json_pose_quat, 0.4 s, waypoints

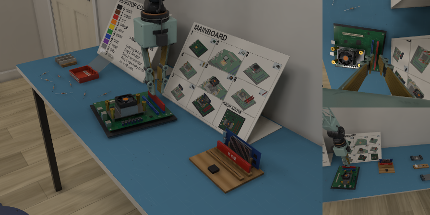R 696 -282 95, 0 0 -100, 98 -21 0, 20. Camera 75 -1125 632, 52 68 -51, 79 -61 0
{"arm": {"position": [0.696, -0.282, 0.095], "rotation": [0.002, 0.779, 0.627, 0.001], "gripper": 0.020}}

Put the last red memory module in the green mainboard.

{"arm": {"position": [0.697, -0.283, 0.117], "rotation": [0.001, 0.779, 0.627, 0.000], "gripper": 0.021}}
